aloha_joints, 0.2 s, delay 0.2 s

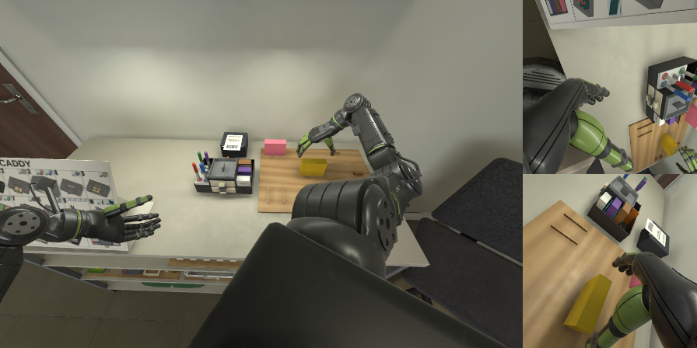R joints -38 55 69 71 89 -96 -77, 179 -671 122, -4 -3 -100, 86 50 -5, 96, tips 15 -19 119, 21 112 120, 4 113 122, -12 113 118, -28 110 98. L joints 63 10 -65 74 92 -72 110, 464 -144 183, -43 -88 -20, -28 -8 96, 96, tips 15 12 123, 21 -106 124, 4 -106 125, -13 -107 122, -28 -104 102. Torso joints 451. Base. Head -58 47. Camera 64 -71 620, 36 -58 -73, -85 -53 0
[1.107, 0.178, -1.129, 1.296, 1.607, -1.265, 1.915, 1.00, 0.015, 0.012, 0.123, 0.021, -0.106, 0.124, 0.004, -0.106, 0.125, -0.013, -0.107, 0.122, -0.028, -0.104, 0.102, -0.663, 0.953, 1.212, 1.240, 1.557, -1.678, -1.350, 1.00, 0.015, -0.019, 0.119, 0.021, 0.112, 0.120, 0.004, 0.113, 0.122, -0.012, 0.113, 0.118, -0.028, 0.110, 0.098, 0.451, 0.000, 0.000, 0.000, -1.012, 0.821]

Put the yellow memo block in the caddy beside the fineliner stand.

[1.107, 0.178, -1.129, 1.296, 1.607, -1.265, 1.915, 1.00, 0.015, 0.012, 0.123, 0.021, -0.106, 0.124, 0.004, -0.106, 0.125, -0.013, -0.107, 0.122, -0.028, -0.104, 0.102, -0.618, 0.919, 1.120, 1.189, 1.533, -1.611, -1.419, 1.00, 0.015, -0.019, 0.119, 0.021, 0.113, 0.120, 0.004, 0.113, 0.121, -0.012, 0.113, 0.118, -0.028, 0.111, 0.097, 0.451, 0.000, 0.000, 0.000, -1.012, 0.821]
